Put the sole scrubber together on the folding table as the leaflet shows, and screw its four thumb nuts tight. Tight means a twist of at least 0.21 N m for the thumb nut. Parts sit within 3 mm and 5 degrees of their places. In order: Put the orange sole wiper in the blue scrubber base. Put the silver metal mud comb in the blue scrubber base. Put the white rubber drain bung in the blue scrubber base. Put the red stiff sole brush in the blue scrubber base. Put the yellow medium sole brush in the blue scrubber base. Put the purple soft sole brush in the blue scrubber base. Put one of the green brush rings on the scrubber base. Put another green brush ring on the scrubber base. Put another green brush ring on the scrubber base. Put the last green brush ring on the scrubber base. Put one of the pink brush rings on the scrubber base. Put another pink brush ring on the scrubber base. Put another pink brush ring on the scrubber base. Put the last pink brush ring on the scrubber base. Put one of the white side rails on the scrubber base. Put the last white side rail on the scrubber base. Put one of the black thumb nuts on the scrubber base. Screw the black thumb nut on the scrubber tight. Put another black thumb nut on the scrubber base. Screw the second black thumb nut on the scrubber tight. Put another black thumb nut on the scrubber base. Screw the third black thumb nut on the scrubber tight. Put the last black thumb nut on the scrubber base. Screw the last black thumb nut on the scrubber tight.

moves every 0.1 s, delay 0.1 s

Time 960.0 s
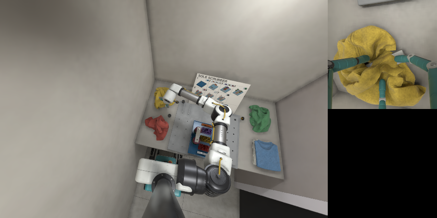C566 R505771390492593535425518436062t500462700i531519700m467519700e585681321

Ri504503500
Ri504501501
Ri504500502
R499500498i504499502
R500500496i503498502
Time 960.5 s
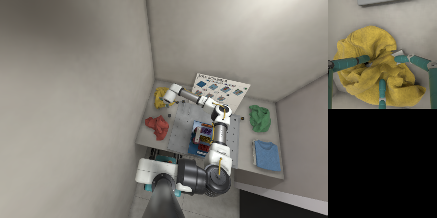C566 R505771390492593535425518436062t500462700i531518699m467519700e585681321

R501500495
R502500494
R501500493i504502501
R501500492i504505500
R500500493i505507499
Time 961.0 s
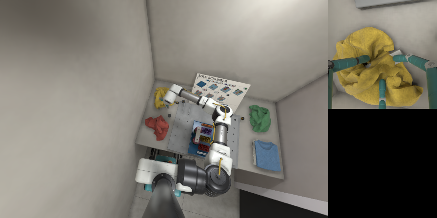C566 R506771387492593536425518436060t500462700i530516700m467519700e586681320

R500501493i505508499
Ri505507499
Ri504505500
Ri503502501
Ri501498502
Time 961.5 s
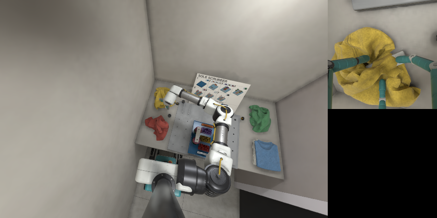C566 R506771386492593536425518436063t500462700i531521698m467519700e587681320

Ri499494502
Ri498491502
R500500500i499491502
Ri501495502
Ri504502501
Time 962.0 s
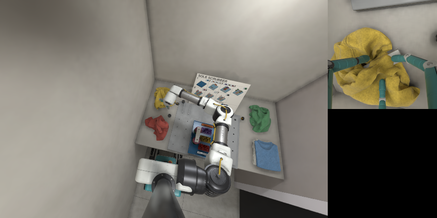C566 R506771386492593535425518436058t500462700i528511701m467519700e587681320

Ri506509500
Ri501511498
Ri500512498
Ri501511498
Ri504507499
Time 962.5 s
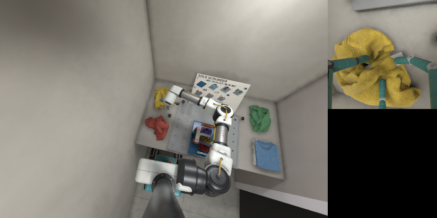C566 R506771386492593536425518436061t500462700i528523698m467519700e587681320

Ri507501501
Ri509493502
Ri504491503
Ri501489502
Ri499490502
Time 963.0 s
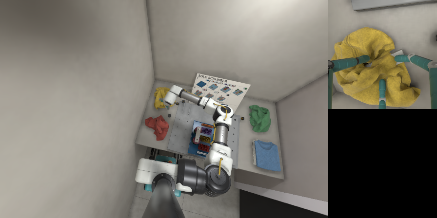C566 R506771386492593535425518436061t500462700i531515699m467519700e587681320

Ri499493502
Ri500501501
Ri501510500
Ri502513499
Ri501512498
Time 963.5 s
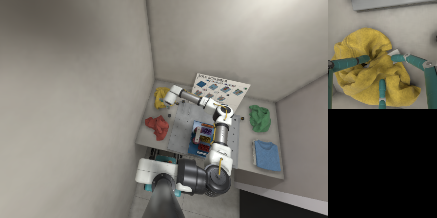C566 R506771386492593536425518436059t500462700i529514700m467519700e587681320

Ri501511498
Ri504509499
R499496499i507503501
R499490499i509495502
R499485499500497499500i505491502
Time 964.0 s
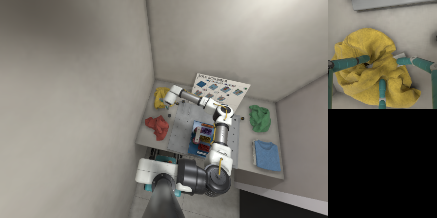C566 R506770386492593536425518436064t500462700i533523699m467519700e587680320

R499482499499494498500i500488502
R499484500497489497500i496494501
R499488499495485496500i496500500
R499492500495481495500i498504499
R499494500494480495500
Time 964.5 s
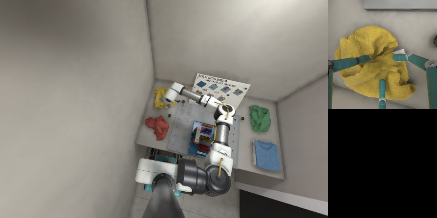C566 R506765386491595531434518427061t500462700i531515700m467519700e588678321

R498495500494479495500
R498496499494480495500i500501500
R498496499494480495500e492493505
R498496499495480495500
R499496500495479495500
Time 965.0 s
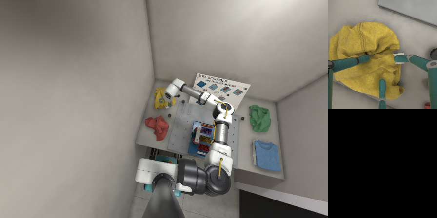C566 R506764385491598520461515409061t500462700i531518700m467519700e585674323

R498496500495479494500
R498497500494479494500
R498497500494480494500
R498497499494480495500
R498496499494480495500
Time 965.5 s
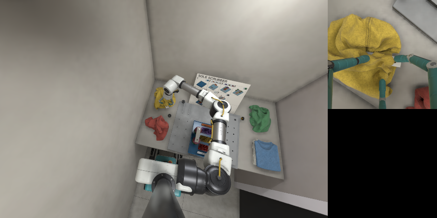C566 R506763385494599509490509401061t500462700i531518700m467519700e579673325

R498496499495481495500
R498496499495483495500
R498497499496485496500
R498497499496487497500
R498498499497490498500
